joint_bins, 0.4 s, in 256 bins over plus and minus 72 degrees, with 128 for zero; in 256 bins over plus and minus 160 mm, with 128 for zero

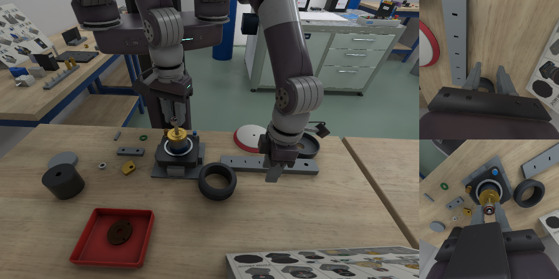R joints -25 20 51 78 0 31 -115, 411 -28 175, 0 0 -100, 64 76 0, 27. L joints -1 72 13 47 0 48 -110, 600 181 96, 0 0 -100, 93 -35 0, 36. Torso joints 872. Base. Camera 851 -71 499, -69 23 -68, 30 95 2

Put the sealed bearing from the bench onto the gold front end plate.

128 130 129 127 128 126 128 0 128 128 128 128 128 128 128 98 128 128 128 128
